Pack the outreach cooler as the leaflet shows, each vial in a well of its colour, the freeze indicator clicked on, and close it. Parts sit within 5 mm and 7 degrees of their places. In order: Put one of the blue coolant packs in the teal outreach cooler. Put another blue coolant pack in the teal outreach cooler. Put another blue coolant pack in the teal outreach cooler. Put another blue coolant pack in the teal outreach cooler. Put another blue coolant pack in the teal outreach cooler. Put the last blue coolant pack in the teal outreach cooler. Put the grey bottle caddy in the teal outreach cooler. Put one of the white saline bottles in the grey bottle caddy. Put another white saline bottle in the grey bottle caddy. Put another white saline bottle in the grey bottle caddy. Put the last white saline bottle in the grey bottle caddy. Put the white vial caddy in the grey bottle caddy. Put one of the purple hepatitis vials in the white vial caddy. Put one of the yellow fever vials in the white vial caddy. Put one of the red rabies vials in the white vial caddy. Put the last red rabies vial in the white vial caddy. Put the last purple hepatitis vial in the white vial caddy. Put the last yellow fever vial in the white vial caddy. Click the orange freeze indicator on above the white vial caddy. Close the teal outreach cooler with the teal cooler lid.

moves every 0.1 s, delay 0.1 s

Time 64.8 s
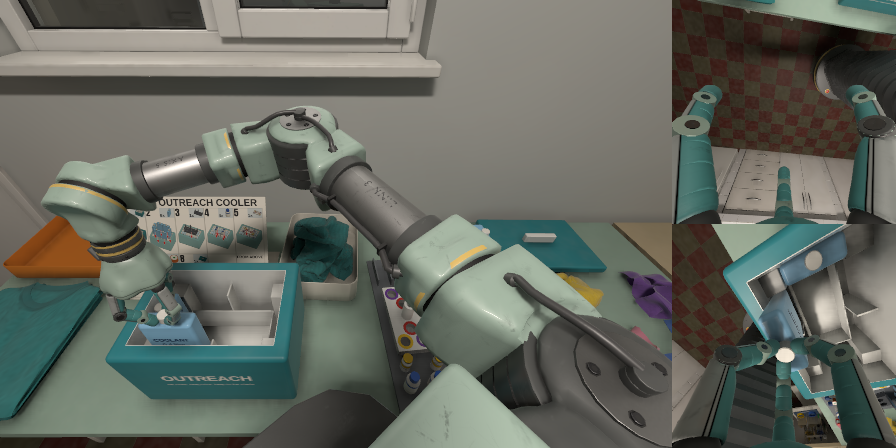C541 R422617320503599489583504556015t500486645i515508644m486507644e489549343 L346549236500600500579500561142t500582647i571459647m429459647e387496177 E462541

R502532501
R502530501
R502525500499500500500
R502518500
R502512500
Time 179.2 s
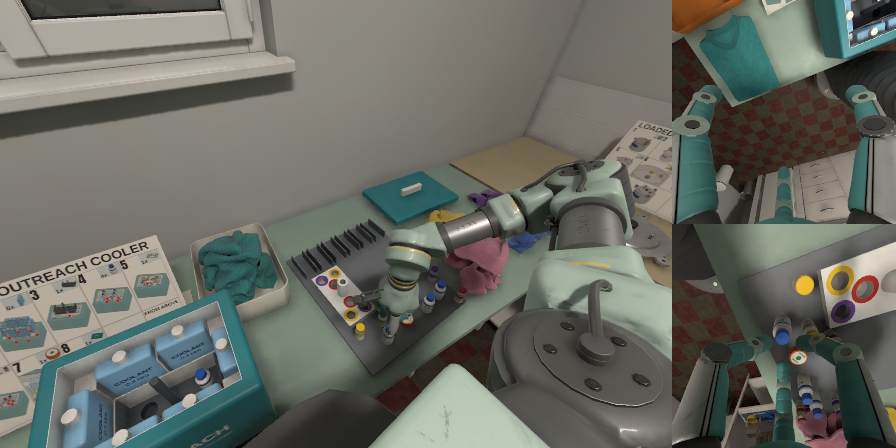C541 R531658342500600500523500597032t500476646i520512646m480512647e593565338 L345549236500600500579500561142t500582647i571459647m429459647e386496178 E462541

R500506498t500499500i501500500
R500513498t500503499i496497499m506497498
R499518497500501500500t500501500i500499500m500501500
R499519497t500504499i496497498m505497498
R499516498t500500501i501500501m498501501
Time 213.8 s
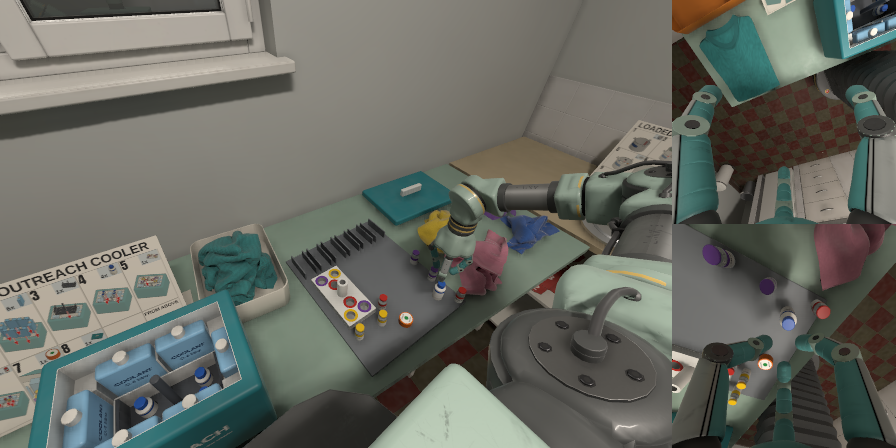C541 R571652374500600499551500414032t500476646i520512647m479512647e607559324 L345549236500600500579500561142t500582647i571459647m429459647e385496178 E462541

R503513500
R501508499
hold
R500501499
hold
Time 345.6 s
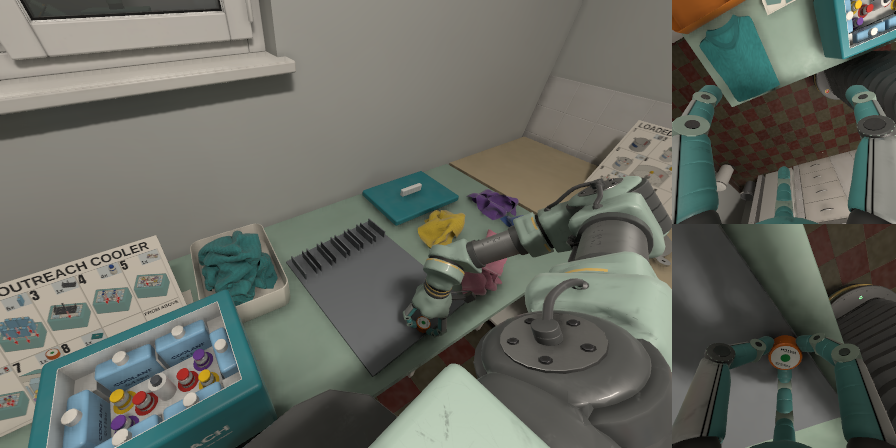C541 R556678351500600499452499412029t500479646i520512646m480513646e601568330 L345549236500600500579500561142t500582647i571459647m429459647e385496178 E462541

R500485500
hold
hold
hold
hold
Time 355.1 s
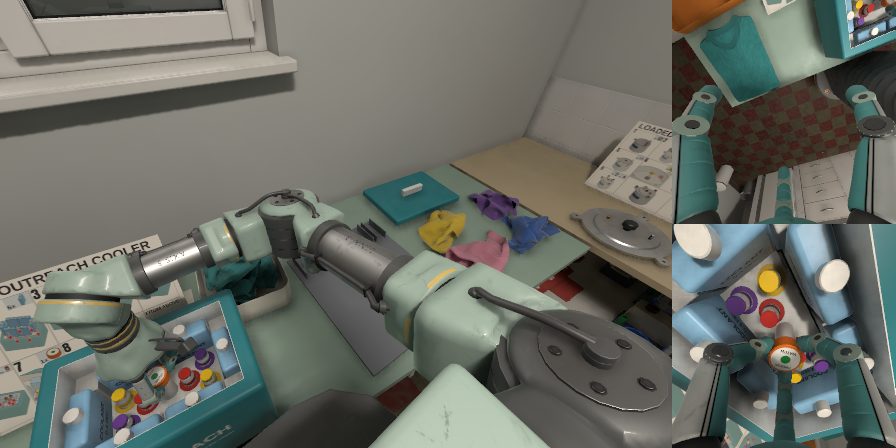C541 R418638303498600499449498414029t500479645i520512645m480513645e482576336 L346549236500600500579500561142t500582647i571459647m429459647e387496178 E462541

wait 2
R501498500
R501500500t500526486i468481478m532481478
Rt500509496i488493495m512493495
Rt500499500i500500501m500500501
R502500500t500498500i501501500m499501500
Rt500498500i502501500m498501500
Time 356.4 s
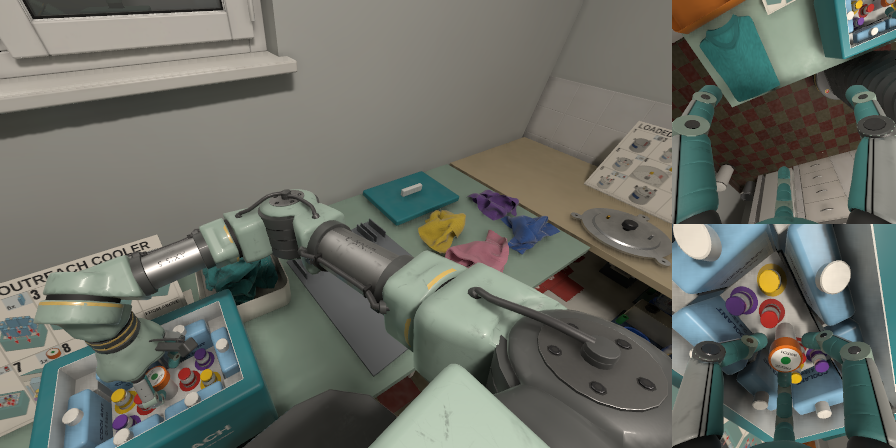C541 R418638303498600499449498414047t500469646i527516646m473517646e482576336 L346549236500600500579500561142t500582647i571459647m429459647e387496178 E462541

hold
R501496500
R501493500
R501487500
R502481499
R502476499
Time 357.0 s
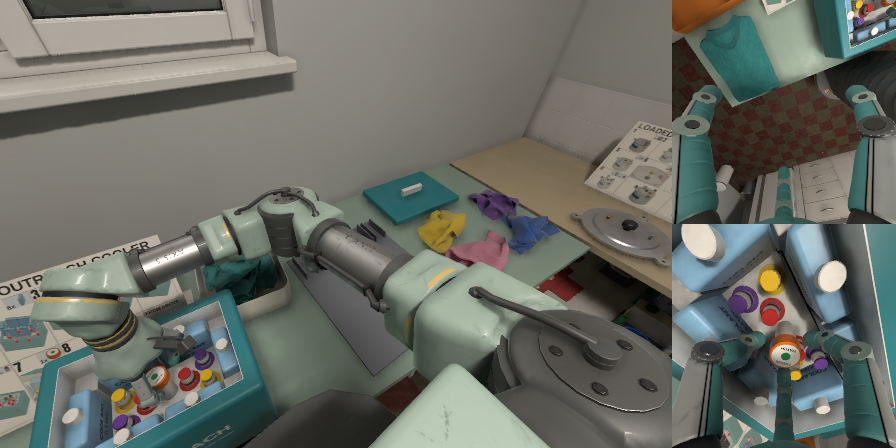C541 R418636303498600499449498414050t500467646i528517646m471516646e482575336 L346549236500600500579500561142t500582647i571459647m429459647e387496178 E462541

R502472500
R502464500
R502454500
R502444499
R501438499500500499500
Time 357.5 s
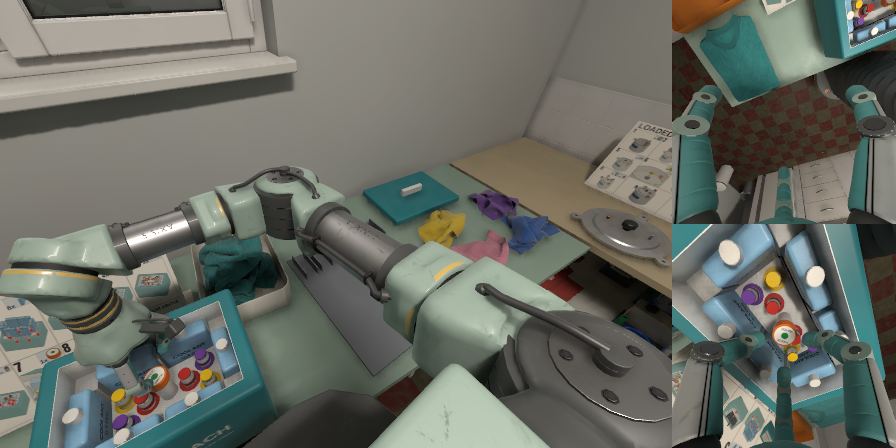C541 R418620303498600499449498414050t500467646i528517646m471516646e481564338 L346549236500600500579500561142t500582647i571459647m429459647e387496178 E462541

R501439499
R501442499501500499500
R502450499501500499500
R502458500
R502468500
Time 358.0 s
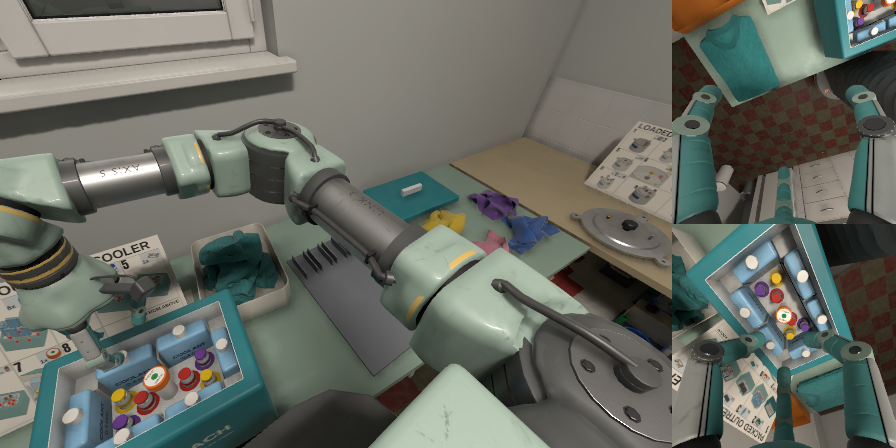C541 R418599302499600500450499414050t500467646i528517646m471516646e480550337 L346549236500600500579500561142t500582647i571459647m429459647e387496178 E462541

R502477500500500499500
R502486500
hold
hold
hold
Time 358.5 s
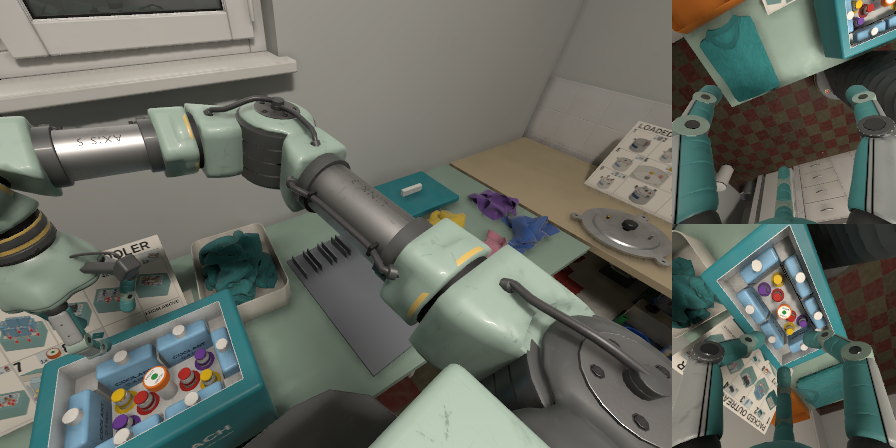C541 R418592303500600500449500414050t500467646i528517646m471516646e480543336 L346549236500600500579500561142t500582647i571459647m429459647e387496178 E462541

hold
B498497504
B494491510
B489483518
B485476526
B481470533
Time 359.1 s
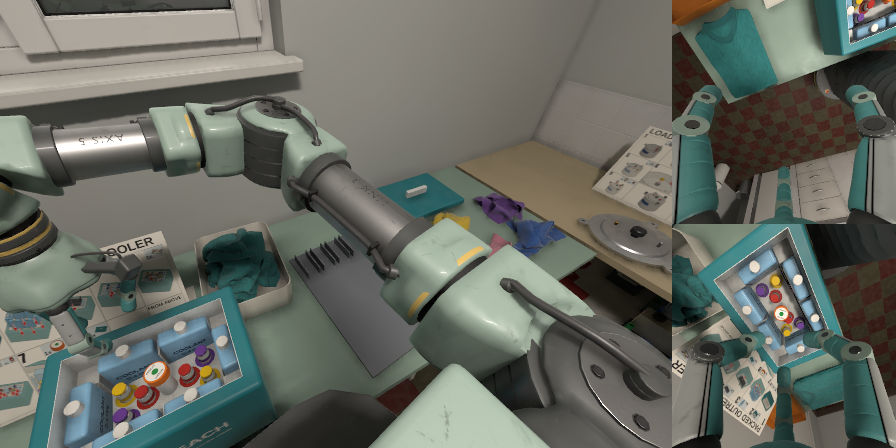C541 R419592303501600500449500414050t500467646i528517646m471516646e482543336 L347550236501600500579499561142t500582647i571459647m429459647e387496178 E462541

B478464540
B474458546
B472452552
B469447557
B467444561
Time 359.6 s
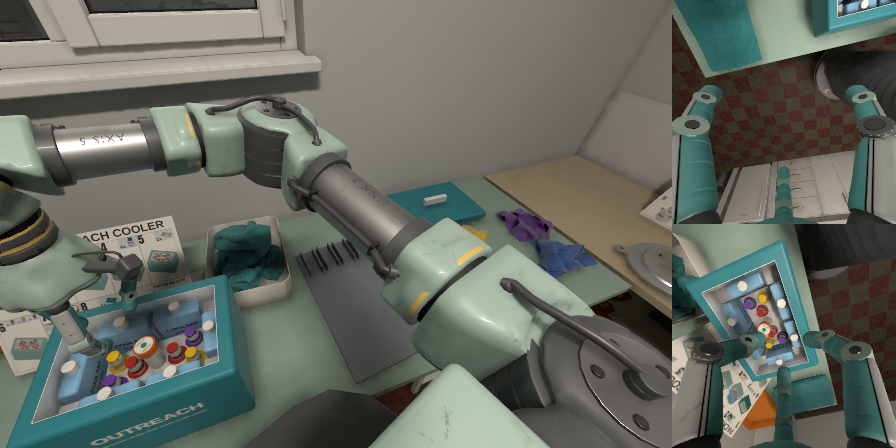C541 R419592303500600500449500414050t500467646i528517646m471516646e480543337 L346549236500600500579500561142t500582647i571459647m429459647e384496180 E462541

B465441565
B464438567
B463436569
B463435570
B463435570
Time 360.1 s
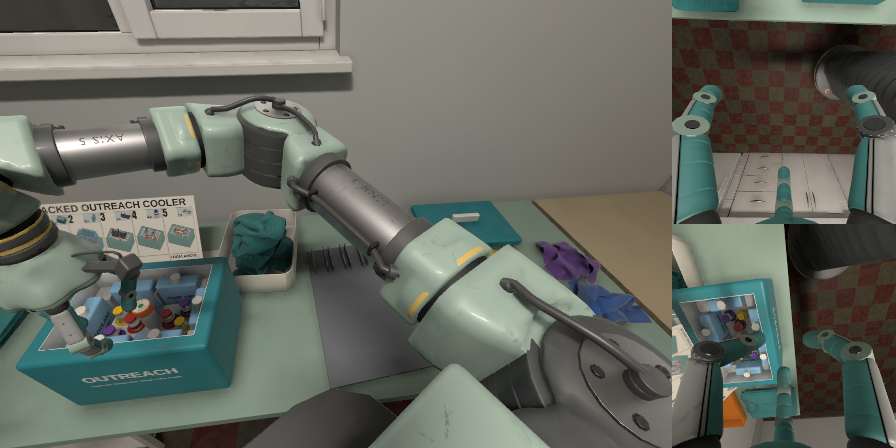C541 R418592303500600500449500414050t500467646i528517646m471516646e479543337 L346549236500600500579500561142t500582647i571459647m429459647e382496181 E462541

B463436569
B464438568
B465440565
B467443562
B469447557
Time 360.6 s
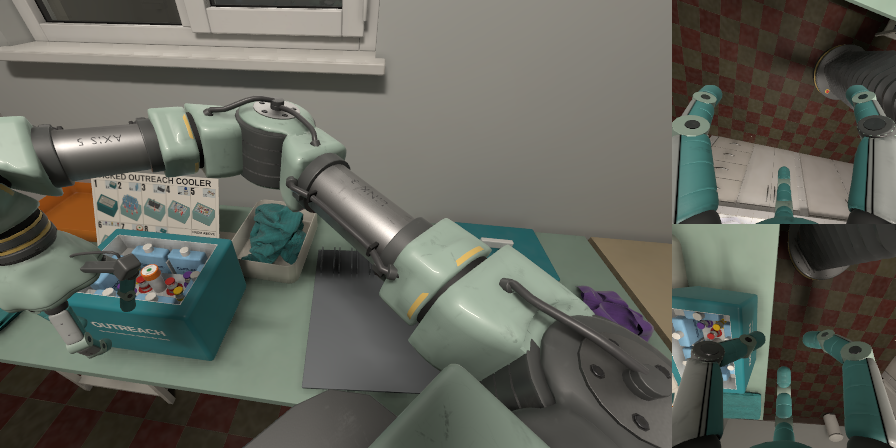C541 R418592303500600500449500414050t500467646i528517646m471516646e478543336 L345549236500600500579500561142t500582647i571459647m429459647e382496181 E462541

B472452553
B474457547
B477463541
B481469533
B485476526
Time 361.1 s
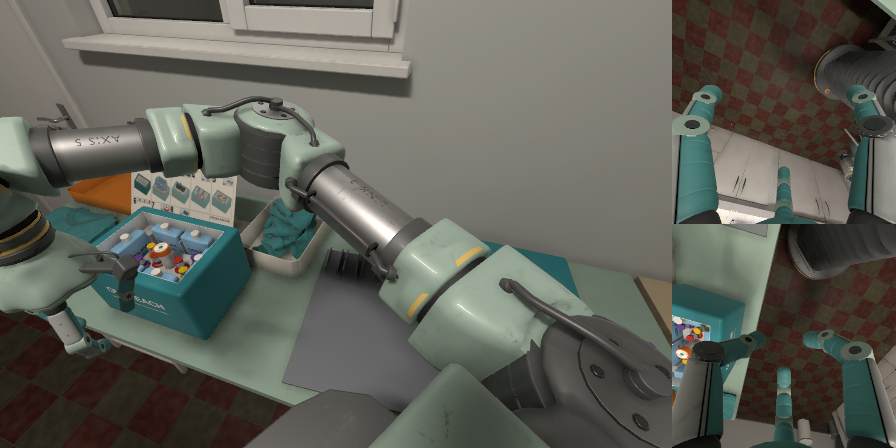C541 R417592303500600500449500414050t500467646i528517646m471516646e478543336 L345549236500600500579500561142t500582647i571459647m429459647e385496178 E462541

B489483519
B493490512
hold
hold
hold
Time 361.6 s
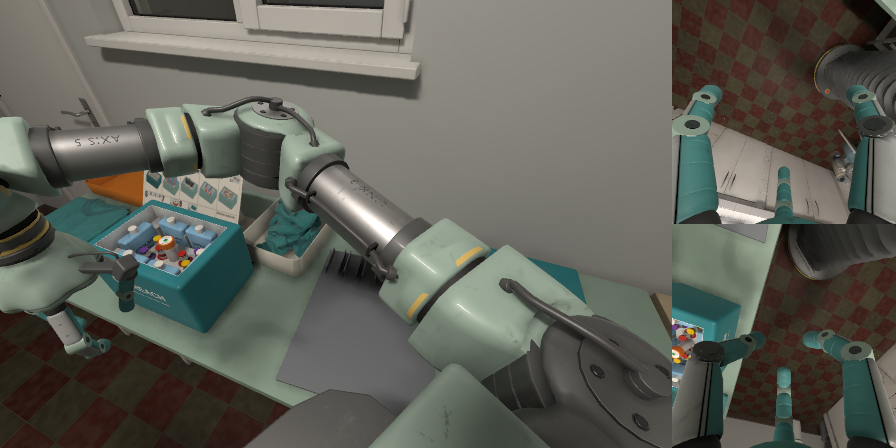C541 R417592303500600500449500414050t500467646i528517646m471516646e478543335 L345549236500600500579500561142t500582647i571459647m429459647e385496178 E462541

hold
hold
hold
hold
hold
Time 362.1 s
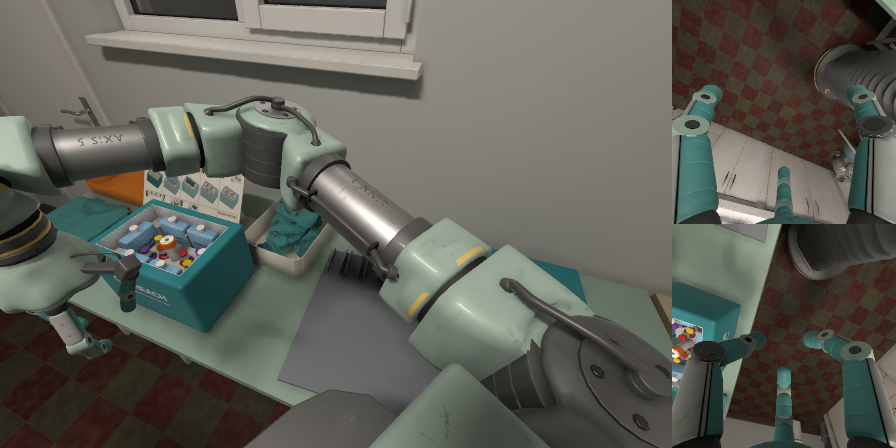C541 R418592303500600500450500414050t500467646i528517646m471516646e480543336 L346549236500600500579500561142t500582647i571459647m429459647e387496178 E462541

hold
hold
R502502500 L502502500
R503508500e499510499 L503507499e498509503
R503517500e499519500 L504516499e498518503
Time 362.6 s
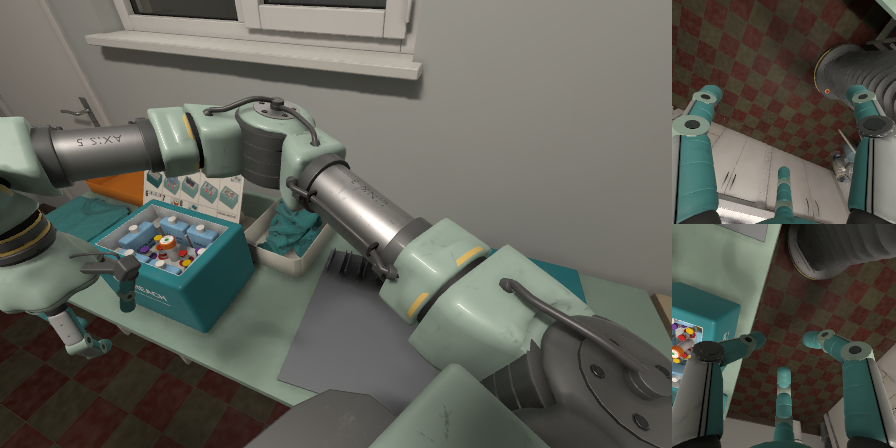C541 R418592303500600500450500414050t500467646i528517646m471516646e480543336 L346550236500600500579500561142t500582647i571459647m429459647e387496178 E462541

R502526500e498528499 L503525499e497527503
R502530500e498530499 L502530500e497530503
R501528500e499528499 L501528500e498529504
R501527499e499528499 L501527500e498528504
R502525499e499528499 L502525500e499528504
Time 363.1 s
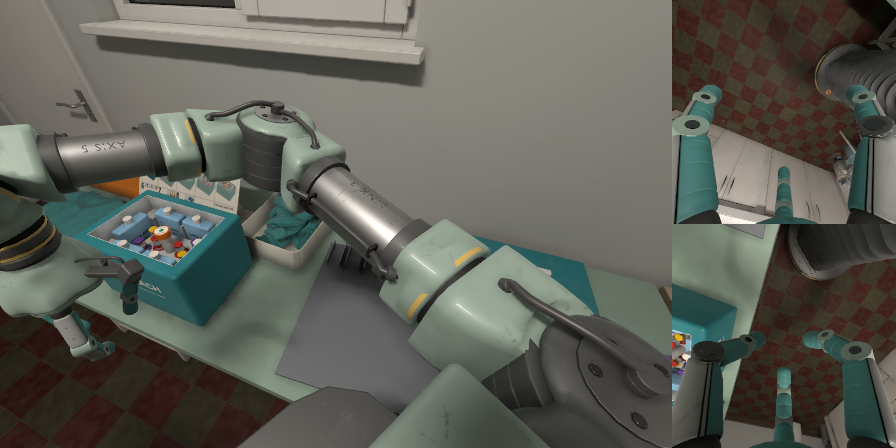C541 R418594303500600500450500414050t500467646i528517646m471516646e480543336 L346551236500600500579500561142t500582647i571459647m429459647e386496177 E462541

R503526499e499529499 L503525500e499528504
R503524499e499527499 L503524500e499528504
R502520500e499524498 L502519499e500525506
L501511499e500517506
R501504500
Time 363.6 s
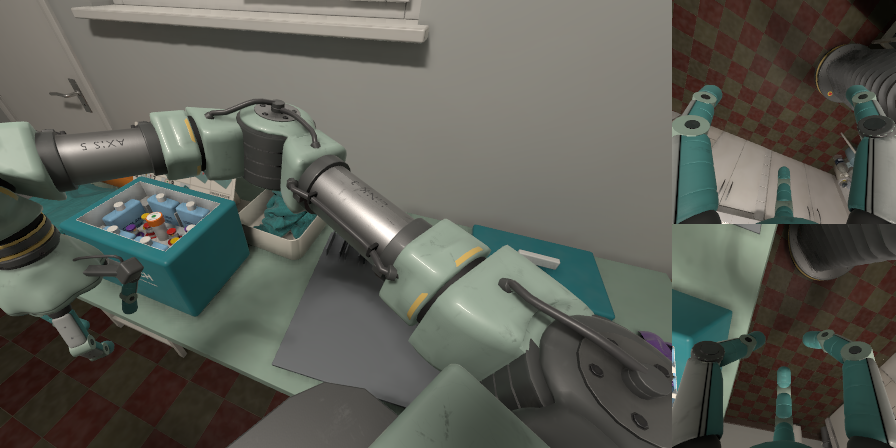C541 R418592303501600500449500414050t500467646i528517646m471516646e480543336 L346549236500600500579500561142t500582647i571459647m429459647e386496178 E462541

L502499500
hold
hold
hold
hold
R511501503t500498500i501500500m499501500
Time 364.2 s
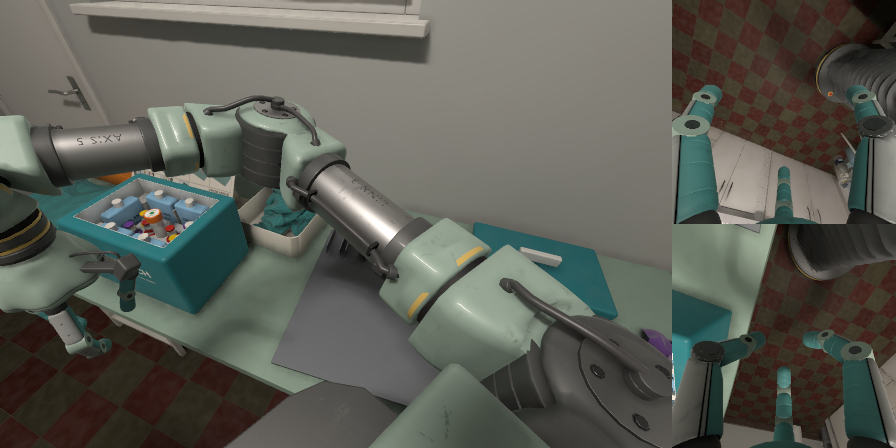C541 R418592303500600500449500414050t500467646i528517646m471516646e479543336 L346549236500600500579500561142t500582647i571459647m429459647e387496178 E462541

R523503507
R539505514500499500500
R551507518
R561508522
R566509523500499500500
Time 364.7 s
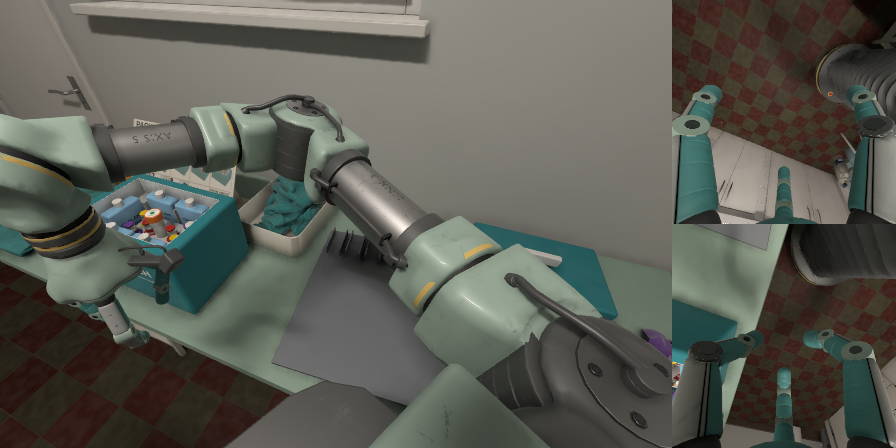C541 R430594307500600500450500413052t500465646i529517646m470517646e488544342 L346549236500600500579500561142t500582647i571459647m429459647e387496178 E462541

R568510524
R568511523500498500500
R568511523
R568510524
R568510524500499499500
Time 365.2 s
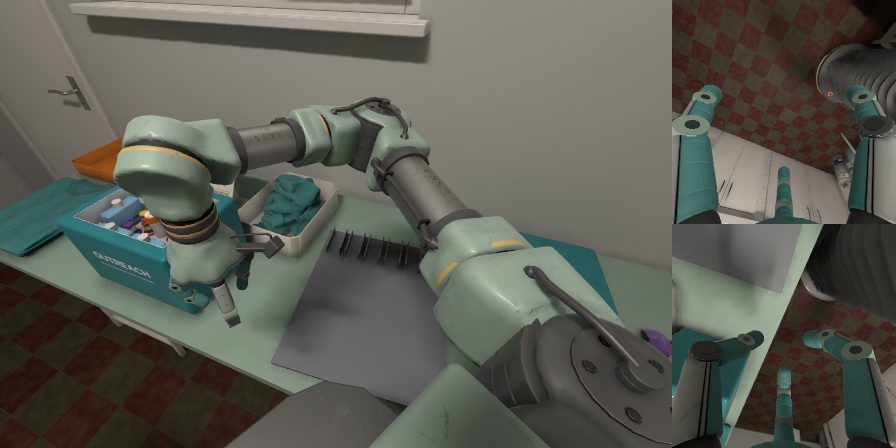C541 R460599318499600500452500412052t500465646i529517646m470517646e519550356 L346549236500600500579500561142t500582647i571459647m429459647e386496178 E462541

R569510524
R569510524500498499500
R568510524
R568510524
R568510523500499500500
